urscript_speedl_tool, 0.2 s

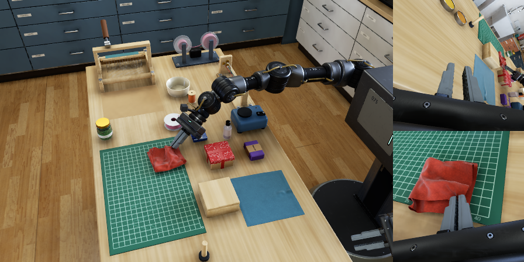R -84 972 967, -64 58 -50, -64 -3 77, 3. L 440 887 506, -90 43 3, -25 -59 77, 16. Camera 1816, 0 68 73, 100 0 0

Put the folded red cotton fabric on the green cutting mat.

speedl(in_tool([0.022, 0.006, 0.029, -0.18, 0.19, 0.11]), a=5) # right
rq_move(244) # right
speedl(in_tool([0.000, 0.000, 0.000, 0.00, 0.00, 0.00]), a=5) # left
rq_move(219) # left
